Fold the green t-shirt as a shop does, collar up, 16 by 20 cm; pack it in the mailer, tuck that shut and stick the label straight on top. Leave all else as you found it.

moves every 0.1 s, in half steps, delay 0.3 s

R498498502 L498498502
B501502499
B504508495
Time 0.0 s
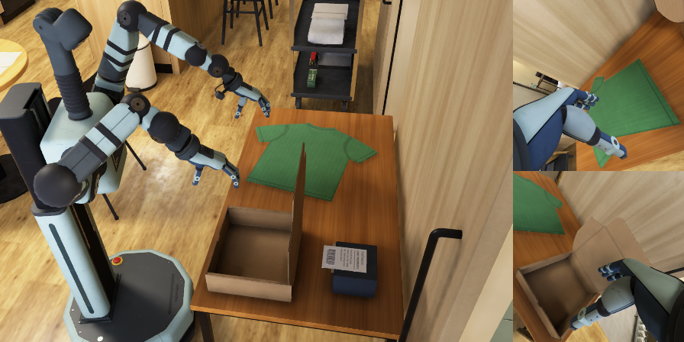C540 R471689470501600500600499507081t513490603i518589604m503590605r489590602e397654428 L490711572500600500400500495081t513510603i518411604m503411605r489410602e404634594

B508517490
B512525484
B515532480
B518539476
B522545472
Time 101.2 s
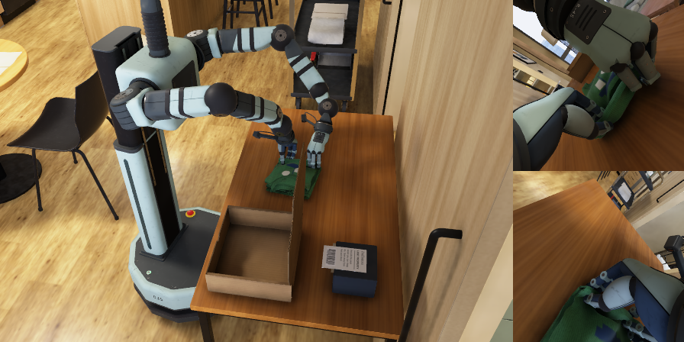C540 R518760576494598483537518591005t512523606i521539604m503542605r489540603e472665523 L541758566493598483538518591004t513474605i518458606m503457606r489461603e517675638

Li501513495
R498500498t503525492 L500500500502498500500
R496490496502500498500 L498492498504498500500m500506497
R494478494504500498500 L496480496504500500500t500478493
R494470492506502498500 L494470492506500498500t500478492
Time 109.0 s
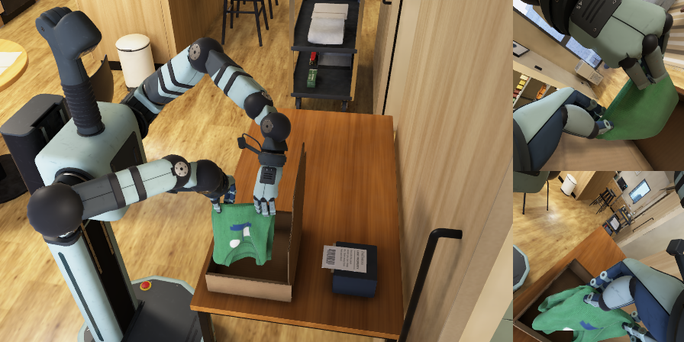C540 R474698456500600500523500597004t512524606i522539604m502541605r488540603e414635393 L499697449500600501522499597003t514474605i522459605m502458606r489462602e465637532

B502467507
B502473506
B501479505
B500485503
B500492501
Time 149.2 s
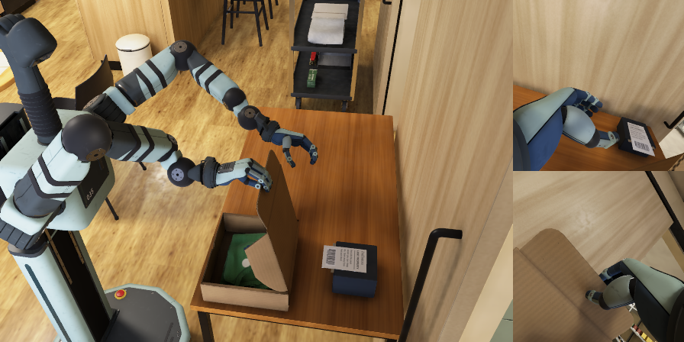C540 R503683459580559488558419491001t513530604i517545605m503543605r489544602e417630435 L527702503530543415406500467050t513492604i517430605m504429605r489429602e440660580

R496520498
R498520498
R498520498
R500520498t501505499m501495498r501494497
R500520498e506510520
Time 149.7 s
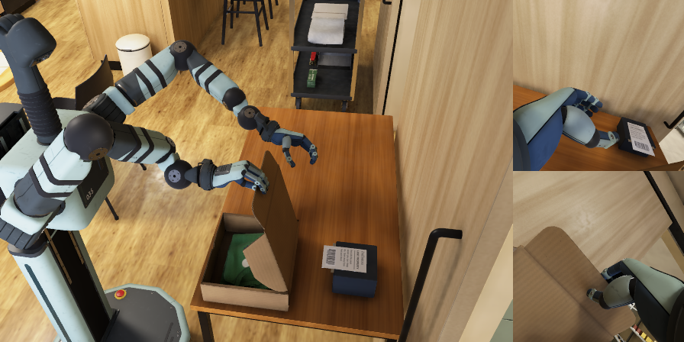C540 R501685459580558488558419492000t513533603i517546605m503545605r489545603e417631436 L527702503530543415406500467050t513492604i517430605m504429605r489429602e440661580

R500518498e502506526
R502516498e502506524
hold
hold
hold
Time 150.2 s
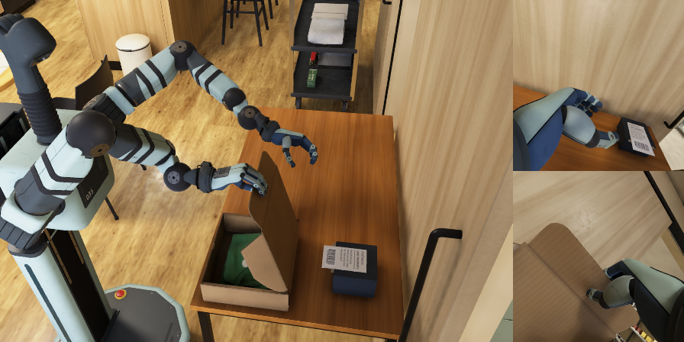C540 R500687459580558488558419491000t513533603i517545605m504544605r489545602e417631439 L527702503530543415406500467050t513492604i517430605m504429605r489429602e440660580

Rt500501500i499502500m500503500r501502500
Rt500501500
Rt500501500i499505501m501503500r500505502
Rt500501500i500505501m501505502r500505502
Ri500505501m501505502r500505502
Ri501505501m500505502r500505501
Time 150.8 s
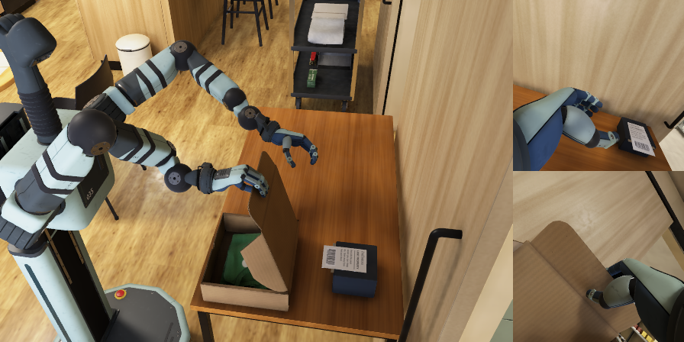C540 R500688459580559488558419491004t513532604i516549606m504547605r490547602e417631441 L528702503530543415406500467050t513492604i517430605m504429605r489429602e440660580

Ri501505501m500505502r500505501
Ri501505501m500505502r499505501
Ri500505500m501505501r499505501
Ri499506500m501505501r499505501
Ri498506500m500506501r500505501
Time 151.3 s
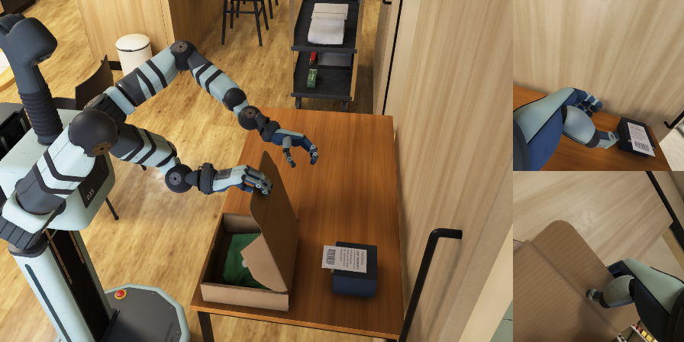C540 R501688459580559488558419491013t513532604i517560608m505554608r489555605e417631441 L527702503530543415406500467050t513492604i517430605m504429605r489429602e440660580

hold
hold
R500500498
R504498498500500502500
R508496496502500506500
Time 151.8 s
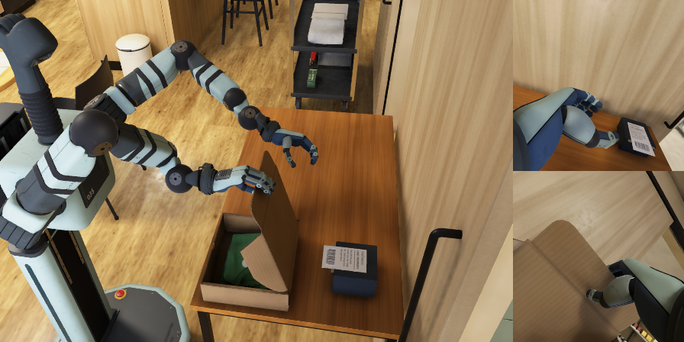C540 R501688459580559488558419491021t513532604i516570608m505562610r489562607e418631441 L528702503530543415406500467050t513492604i517430605m504429605r489429602e440660580

R510496496502500506500
R510496496500500506500
R512496494500500506500
R514496494502500506500
R514498496502500508500
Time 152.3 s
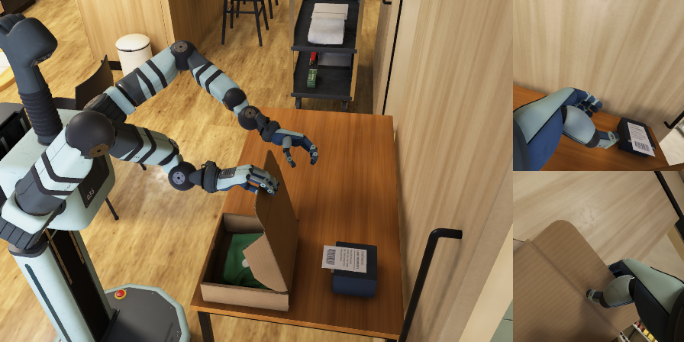C540 R503688459577562488561422491022t513532604i516570608m505563610r489562607e417630439 L527702503530543415406500467050t513492604i517430605m504429605r489429602e440660580

R514498496502500508500
R514498494502500508500
R512498494500500506500
R512498496500500506500
R512498496502500506500
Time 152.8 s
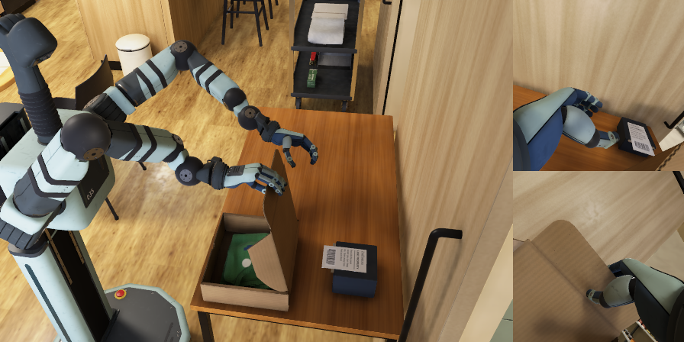C540 R507687458573568489567426489022t513532604i516570608m505563610r489562607e416629435 L527702503530543415406500467050t513492604i517430605m504429605r489429602e440660580

R512500494502500506500
R510500496500500506500
R506500496500500504500
R502502496
hold
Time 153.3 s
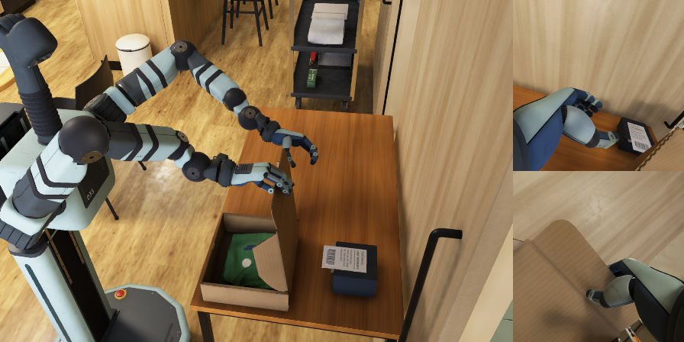C540 R511686458568572489571431489022t513532604i516570608m505563610r489562607e416629432 L527702503530543415406500467050t513492604i517430605m504429605r489429602e440660580

hold
Ri501504500m501504501r499506500
Rt510504499i502512498
Rt529516493i503523494m501523499r499513500
Rt539530481i504535484m499542492r498527495
Rt531540469i504535478m498554479r498542485
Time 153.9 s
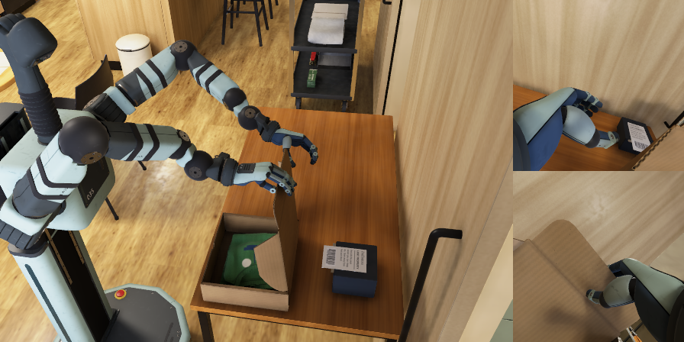C540 R512686458567573489572432489024t513532604i516573608m505565611r488565607e416629432 L527702503530543415406500467050t513492604i517430605m504429605r489429602e440660580

Rt507544463m498541478r498539481
Rt497529473i502511490r499525484
Rt494514487i501506494m499508492r500511491
Rt493504498m500504496
R496498496500498500500t495502501r500503496
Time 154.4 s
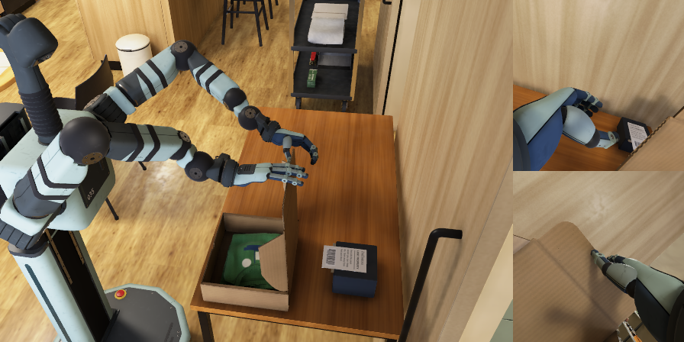C540 R512687458567573489572432489029t556578569i521616586m504623592r485613591e416629432 L528702503530543415406500467050t513492604i517430605m504429605r489429602e440660580

R490502490500490500500t496502500r500504495
R484506484500482500500
R486510484502478500500r500503497
R492510486502478500500r500502497
R496508492t501499500r499502497
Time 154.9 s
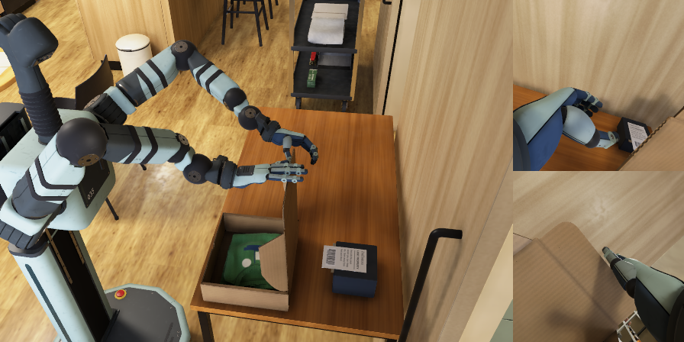C540 R511687457568573493573432493025t547587563i522621582m504629586r486619585e415629430 L528702503530543415406500467050t513492604i517430605m504429605r489429602e440660580

R496506498500496500500
R494504502t500499500r500500499
R492500500t499500500r500500501
Rt500501500
Rt499501500
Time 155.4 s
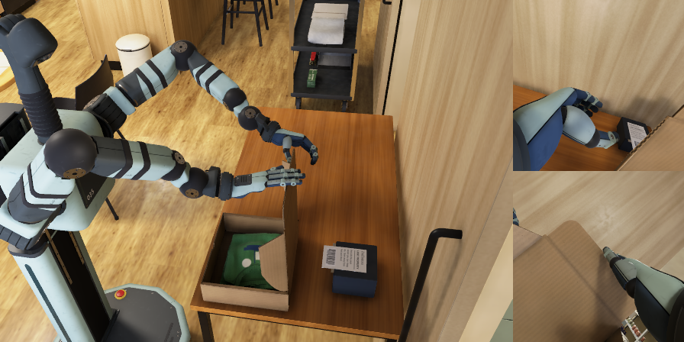C540 R509689455568573501573432501025t547587562i522621582m504629586r485622581e413628421 L528702502530543415406500467050t513492604i517430605m504429605r489429602e440660580

Rt500501500
R498500498r500500499
Rr500499500
R498502498t501499500
R498504498t500499500
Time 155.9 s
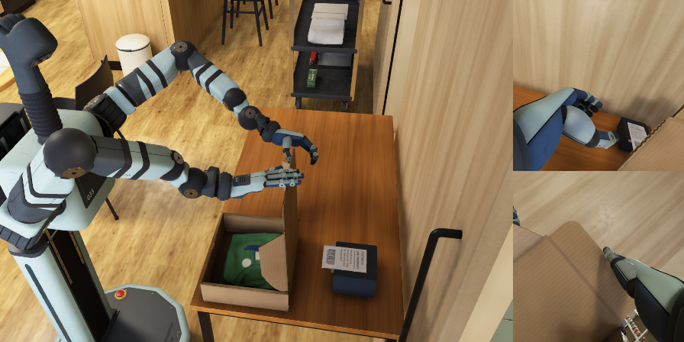C540 R509690455568573501573432501025t547587562i522621582m504629586r485622582e413628421 L528702502530543415406500467050t513492604i517430605m504429605r489429602e440660580

R496506498t500500501r500501500
R496504498
R498504498
Rr500499501
R496504498r500497503
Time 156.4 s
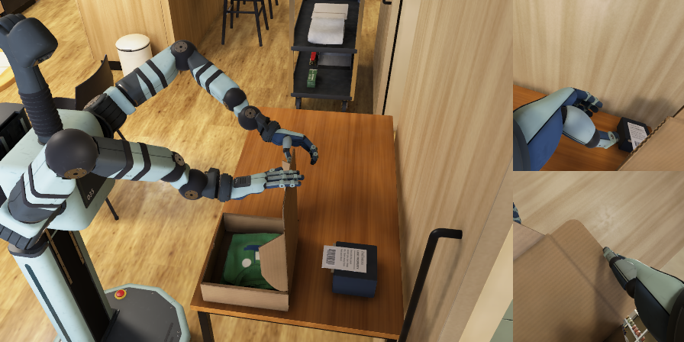C540 R509691455568573501573432501025t547587563i522621581m504629586r485622581e414628421 L528702503530543415406500467050t513492604i517430605m504429605r489429602e440660580

Rr500498502
Rr500499500
R498502498
Rr500500499
Rm500501499
R498502500i501498501r500501500
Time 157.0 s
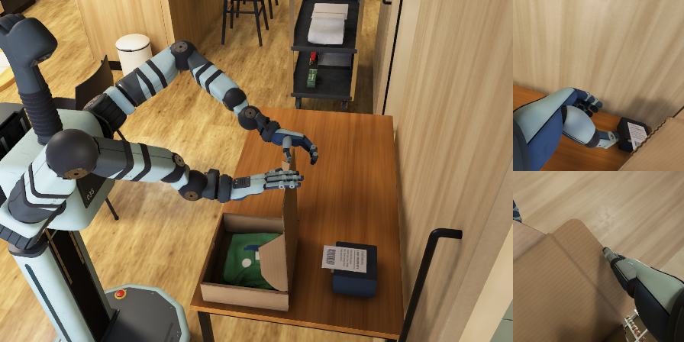C540 R509691455568573501573432501026t547587563i522622580m504629586r485621582e414628421 L527702503530543415406500467050t513492604i517430605m504429605r489429602e440660580

R494504500m499501499
R488506500m499499500
R480506502
R474506504i500501499m500499500r500498502
R472506504m500499501
R470506505
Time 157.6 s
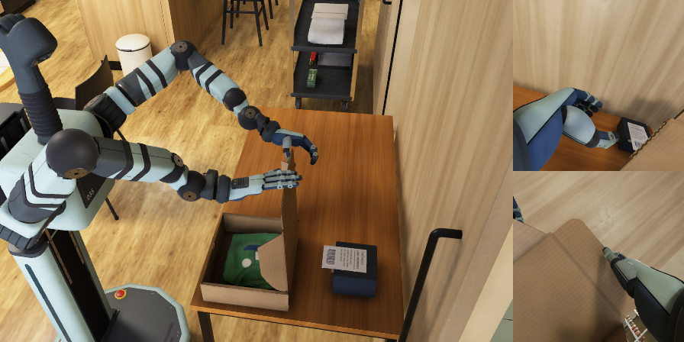C540 R507692455569573501573431501026t547587563i523620580m503630584r485624580e414628421 L527702503530543415406500467050t513492604i517430605m504429605r489429602e440660580

R468506505i500500501r500497503
R466508505
R468508505i500498502
R472508504i500496505
R478508502r501499502
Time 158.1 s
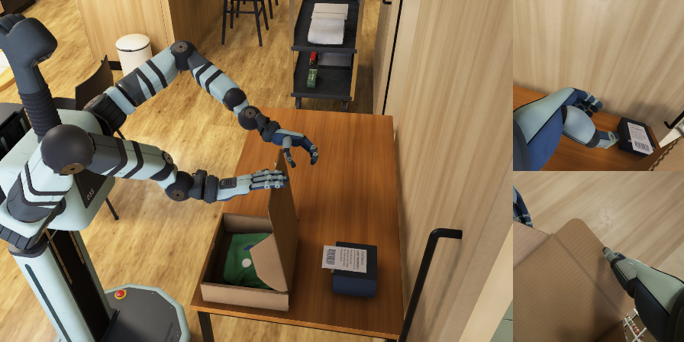C540 R500693456569573501573431501026t547587563i523623578m503629585r485622580e412627422 L527702503530543415406500467050t513492604i517430605m504429605r489429602e440660580

R482508502i500497504
R486510502i500496505r501498503e506506498
R488512500r501497504
R492512500i500496505
R494514500
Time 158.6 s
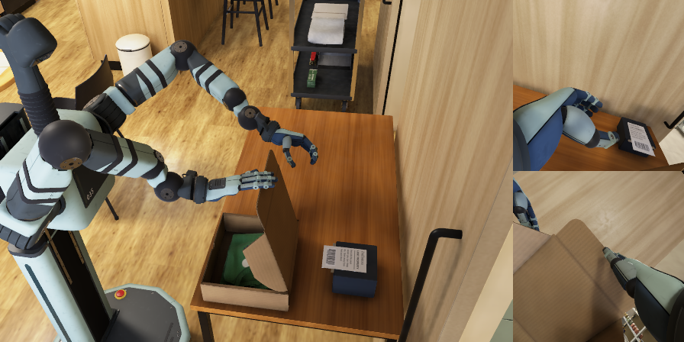C540 R494694457569572501572431501026t547587563i523622580m503629585r485623581e411625424 L527702503530543415406500467050t513492604i517430605m504429605r489429602e440660580

R496518500r500497504
R498520500i500496505
R498524500
R498526498
R500528498
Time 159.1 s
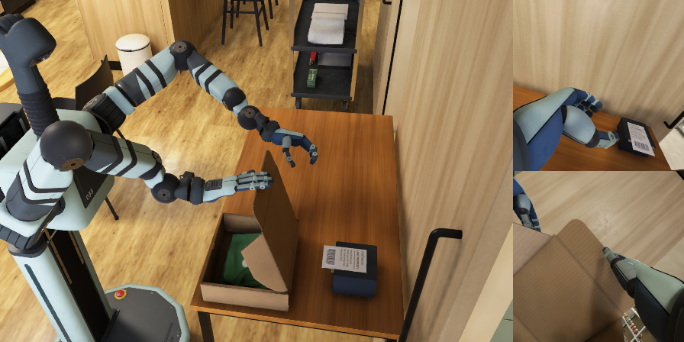C540 R492695458570571501571430501026t547587563i523622579m503629585r485625579e412626424 L527702503530543415406500467050t513492604i517430605m504429605r489429602e440661580

R502528498i500494507m501499501r500494507
R502528498i500493508
Rr500493508
Ri499492509m500499502r501492509
Ri499491510r501491509
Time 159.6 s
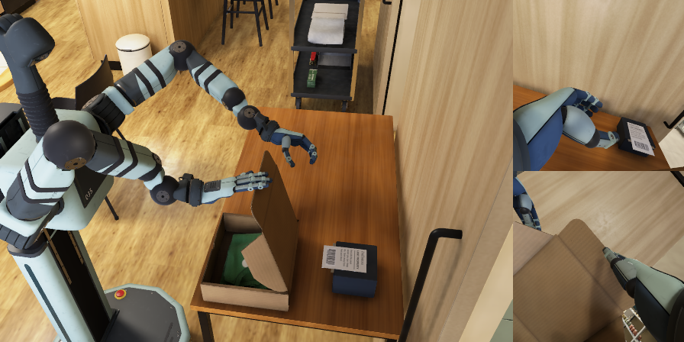C540 R492696458571570501570429502027t547587563i523624577m504629585r485625578e413627425 L527702503530543415406500467050t513492604i517430605m504429605r489429602e440661580

Ri499490510m500499502
Rr500492508
Ri500491509r500493507
Rr500493507
Ri500493508
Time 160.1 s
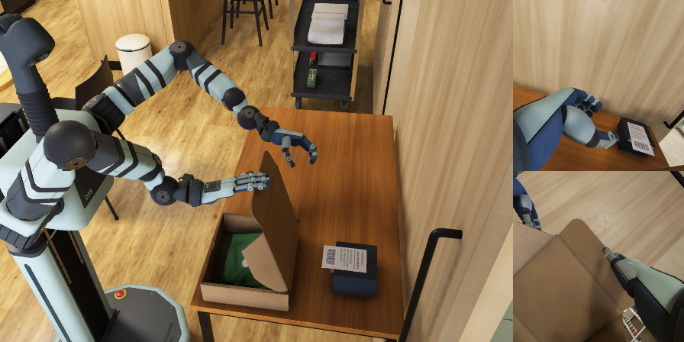C540 R492696458571570501570429502026t547587563i522621580m504631584r486621582e413627425 L527702503530543415406500467050t513492604i517430605m504429605r489429602e440661580

Rr500494507
Rm500497504
Ri500491509
Ri500491510m500497503r501493508
Ri500491509m500497504
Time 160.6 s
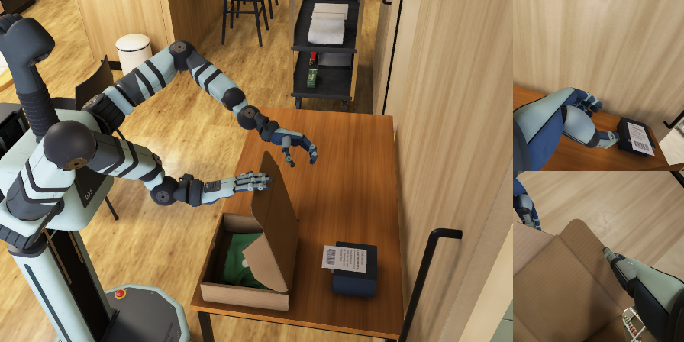C540 R492696458571570501570429502026t547587563i522621580m504631584r485621582e413627425 L527702503530543415406500467050t513492604i517430605m504429605r489429602e440661580

Rr500494506
Ri500493507m500499501r500496504
Ri500494505m500501498r500499502
Ri500496504
Ri500498502m500501498r500501500
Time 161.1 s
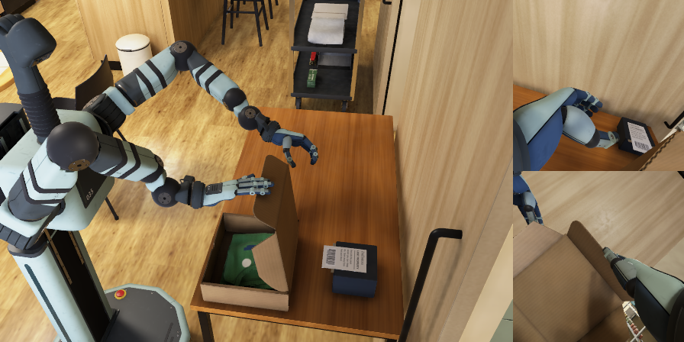C540 R493698458570572501572430502023t547587563i522616586m504628587r485617587e414628425 L528702502530543415406500467050t513492604i517430605m504429605r489429602e440661580

R498506500
R500510500i500501500r500500499
R500514500i500501499
R498518500i500501498r501500499
R498520498r501501498
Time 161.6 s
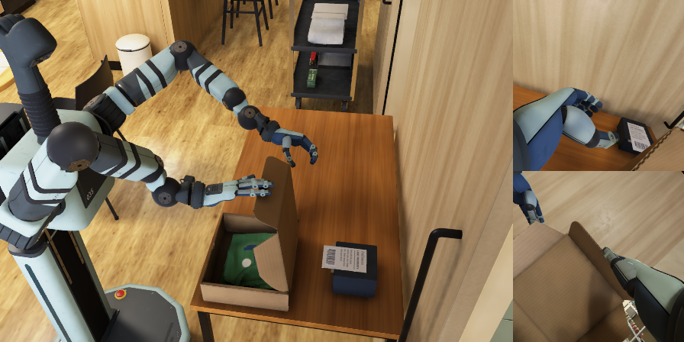C540 R492699458569572501572431501022t547587563i522615587m504629585r485619586e414628425 L527702503530543415406500467050t513492604i517430605m504429605r489429602e440660580

R498522498i500501498r501502497
R500520498i500501498r500502496
R500520498i500502497r500502496
R500520500i500502497r500502495
R500520500i499502496r500502495
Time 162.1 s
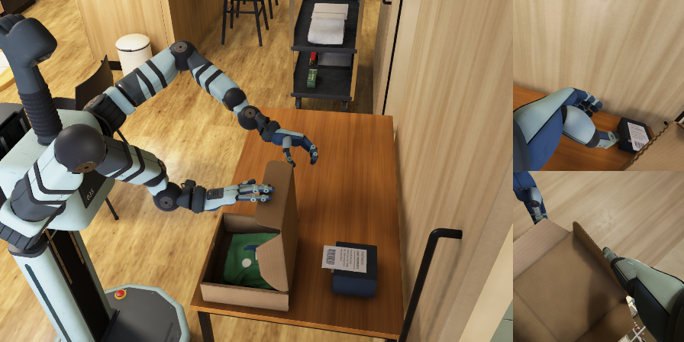C540 R492703458569573501573431501023t547587563i522617586m504629585r486618586e416630426 L527702503530543415406500467050t513492604i517430605m504429605r489429602e440660580

R500518498i500501497r500501497
R498516498i500500497r500501499
R498514498r500500501
R500512498i500499498r500500501
R500510498m500499501r500498503
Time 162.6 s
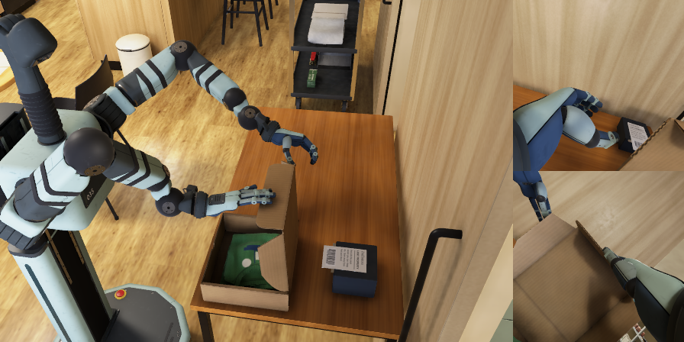C540 R493707458569573501573431501025t547587563i522620582m504629585r486620582e419632427 L527702503530543415406500467050t513492604i517430605m504429605r489429602e440660580

R498510498i500498502
Ri500498503m500499502r499499502
Rr499498502
Ri500498504r499497504
hold
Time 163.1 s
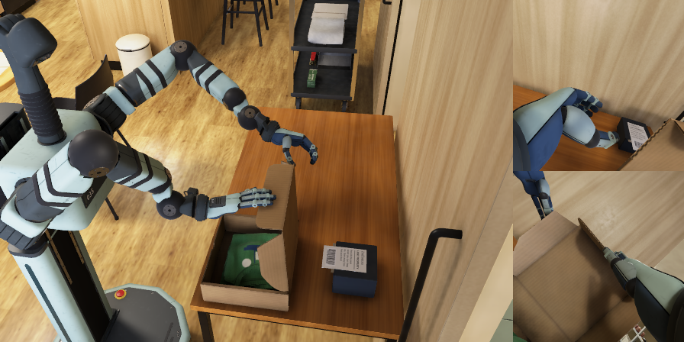C540 R493709457569572501572431502026t547587563i522621578m504629584r486623580e421634428 L527702503530543415406500467050t513492604i517430605m504429605r489429602e440660580

Ri500497504
Ri500497504
Rr500498503
hold
R498506500
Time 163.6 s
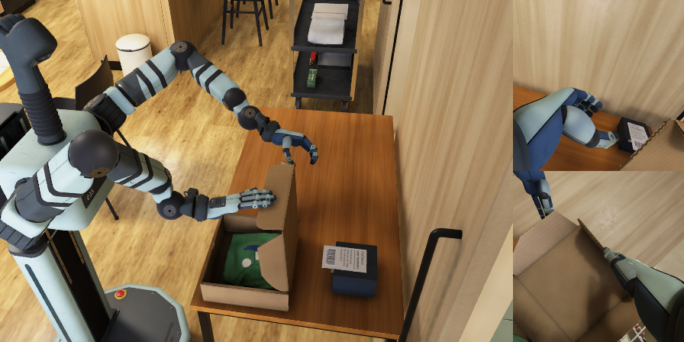C540 R493709457569572501572431502026t547587563i522621580m504630585r485623580e421634428 L527702503530543415406500467050t513492604i517430605m504429605r489429602e440660580

R498508500i500497504r500496504
R498508500
R498508498500500502500
R498508498m499498502r500496504
Ri500497503
